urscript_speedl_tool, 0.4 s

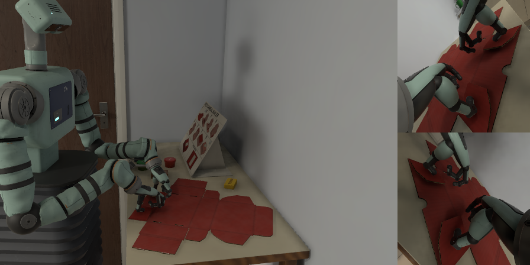R -147 597 1045, 10 99 3, 94 -10 33, 30, tips 14 11 91, 13 69 91, 5 37 62. L -121 599 1156, 7 99 -7, -73 10 68, 30, tips 13 -10 91, 13 -68 92, 5 -37 62. Base. Camera 610, 1 28 96, 100 -3 0

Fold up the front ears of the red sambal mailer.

speedl(in_tool([0.001, 0.000, 0.009, 0.00, 0.02, 0.04]), a=5) # right
rq_move(159) # right
set_thumb([0.000, 0.000, 0.000]) # right
set_index([0.000, 0.000, 0.000]) # right
set_middle([0.000, 0.000, 0.000]) # right
speedl(in_tool([0.002, 0.002, 0.008, 0.01, -0.01, -0.03]), a=5) # left
rq_move(160) # left
set_thumb([0.000, 0.000, 0.000]) # left
set_index([0.000, 0.000, 0.000]) # left
set_middle([0.000, 0.000, 0.000]) # left
set_base([0.000, 0.000, 0.000])
